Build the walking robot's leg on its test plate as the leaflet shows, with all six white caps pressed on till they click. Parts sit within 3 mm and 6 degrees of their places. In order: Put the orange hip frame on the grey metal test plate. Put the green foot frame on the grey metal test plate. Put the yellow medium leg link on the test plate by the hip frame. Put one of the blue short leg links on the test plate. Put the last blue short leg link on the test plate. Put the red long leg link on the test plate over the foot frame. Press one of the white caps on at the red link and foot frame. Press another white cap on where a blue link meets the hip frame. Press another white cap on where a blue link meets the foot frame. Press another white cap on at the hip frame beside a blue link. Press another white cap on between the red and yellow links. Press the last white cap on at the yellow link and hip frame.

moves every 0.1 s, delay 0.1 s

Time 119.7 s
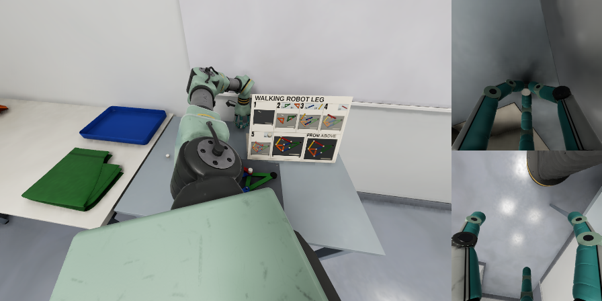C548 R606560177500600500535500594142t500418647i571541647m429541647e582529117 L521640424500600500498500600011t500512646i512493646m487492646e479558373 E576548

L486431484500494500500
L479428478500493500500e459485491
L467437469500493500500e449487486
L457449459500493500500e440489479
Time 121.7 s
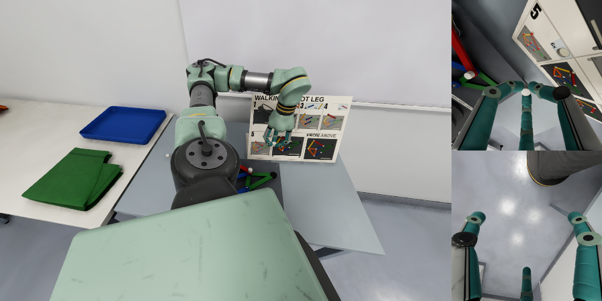C548 R606560177500600500535500594142t500418647i571541647m429541647e582529117 L549610357500600500529500596011t500511646i512493646m487492646e479553373 E576548

hold
hold
L500498499500501500500
hold
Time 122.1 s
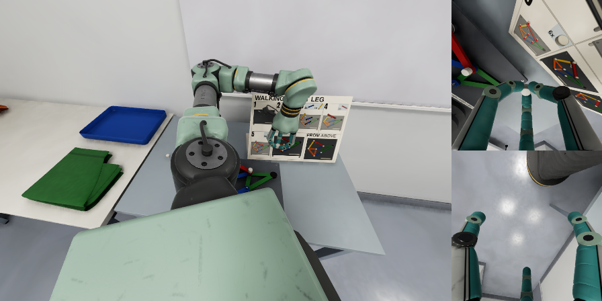C548 R606560177500600500535500594142t500418647i571541647m429541647e582529117 L551610355500600500532500595011t500511646i512493646m487492646e483554374 E576548

hold
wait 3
L498499500
hold
hold
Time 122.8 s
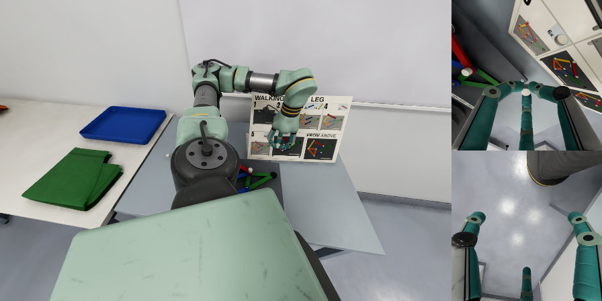C548 R606560177500600500535500594142t500418647i571541647m429541647e582529117 L551610355500600500533500595011t500511646i512493646m487492646e484554374 E576548

hold
B499500501
B490502507
B476505518
